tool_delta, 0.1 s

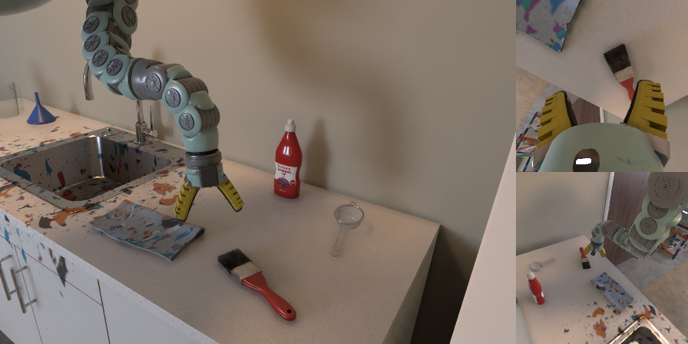R -86 387 661, 9 99 -12, 95 -6 29, 77. Camera 520, 1 41 91, 100 -2 0

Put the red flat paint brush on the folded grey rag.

R464538487500496475499
